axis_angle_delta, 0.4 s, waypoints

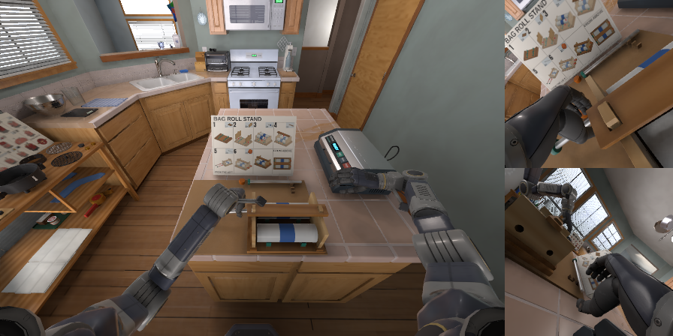R 579 -348 1017, 29 57 -77, 8 79 61, 52, tips 15 13 124, 21 80 125, 4 80 125, -13 81 122, -27 83 110. L 501 44 979, 0 -6 -100, -100 8 0, 29, tips 15 -25 125, 21 -68 125, 4 -69 125, -12 -69 121, -28 -71 109. Base. Head 0 41. Camera 118 -2 1533, 75 0 -66, 0 -100 0

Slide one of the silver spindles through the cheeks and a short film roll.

right position: 0.0 0.0 0.0; gripper: 5.2; thumb: 0.0 0.1 0.0; index: 0.0 0.0 0.0; middle: 0.0 0.0 0.0; ring: 0.0 0.0 0.0; little: 0.0 0.0 0.0
left position: 0.0 2.2 2.5; rotation: -1.00 0.02 0.08 3.1; gripper: 4.2; thumb: 0.0 0.7 0.0; index: 0.0 -0.7 0.0; middle: 0.0 -0.7 0.0; ring: 0.0 -0.7 0.0; little: 0.0 -0.7 0.0
base: 0.0 0.0 0.0
head: 0.0 -0.1
